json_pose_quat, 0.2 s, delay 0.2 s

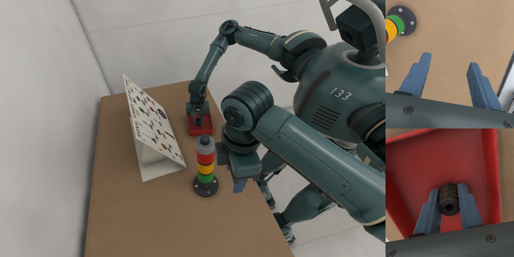R 411 -328 21, 0 0 -100, 98 -20 0, 22. L 446 175 341, 0 1 -100, 11 99 1, 48. Base. Camera 571 388 757, -12 -67 -73, -97 23 -5
{"right": {"position": [0.411, -0.328, 0.021], "rotation": [0.000, 0.776, 0.631, 0.002], "gripper": 0.022}, "left": {"position": [0.446, 0.175, 0.341], "rotation": [0.003, -0.054, -0.999, -0.003], "gripper": 0.048}, "base": [0.000, 0.000, 0.000]}

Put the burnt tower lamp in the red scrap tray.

{"right": {"position": [0.411, -0.329, 0.021], "rotation": [-0.001, 0.776, 0.631, 0.003], "gripper": 0.050}, "left": {"rotation": [0.003, -0.053, -0.999, -0.003]}}
